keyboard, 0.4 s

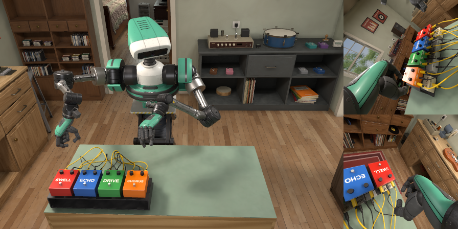R -482 782 1020, 23 97 7, -84 24 -49, 12, tips 17 28 106, 17 66 108, 6 43 74, -10 40 66, -21 39 59. L -132 776 1006, 2 90 -43, 71 29 64, 13, tips 15 -27 125, 15 -67 125, 7 -43 74, -10 -40 66, -21 -39 59. Base. Camera 992, -2 53 85, 100 3 0

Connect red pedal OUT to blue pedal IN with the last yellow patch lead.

R> d41 r18 w27 k5 q23 j5 L> d69 r18 w24 i9 q13 j4 x1
